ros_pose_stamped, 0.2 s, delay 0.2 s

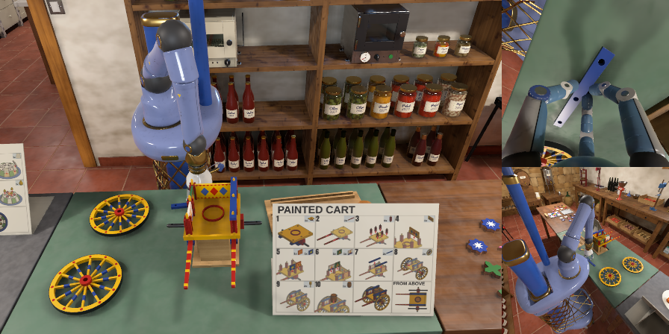R 328 147 14, 0 0 -100, 99 12 0, 15, tips 0 -20 146, 10 9 144, -9 9 144. Base. Camera 1360 317 937, -80 1 -60, 2 100 -2
pose: {position: {x: 0.3279, y: 0.1470, z: 0.0142}, orientation: {x: 0.662, y: 0.749, z: -0.003, w: 0.000}}
gripper: {position: 0.0152}
thumb: {thumb_x: 0.0000, thumb_y: -0.0203, thumb_z: 0.1463}
index: {index_x: 0.0102, index_y: 0.0092, index_z: 0.1439}
middle: {middle_x: -0.0093, middle_y: 0.0089, middle_z: 0.1440}
base: {forward: 0.0000, left: 0.0000, turn_left: 0.000}

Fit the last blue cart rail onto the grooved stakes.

pose: {position: {x: 0.3285, y: 0.1457, z: 0.0240}, orientation: {x: 0.663, y: 0.749, z: -0.002, w: 0.001}}
gripper: {position: 0.0002}
thumb: {thumb_x: 0.0000, thumb_y: -0.0117, thumb_z: 0.1432}
index: {index_x: 0.0112, index_y: 0.0032, index_z: 0.1429}
middle: {middle_x: -0.0093, middle_y: 0.0008, middle_z: 0.1420}
base: {forward: 0.0000, left: -0.0001, turn_left: 0.000}
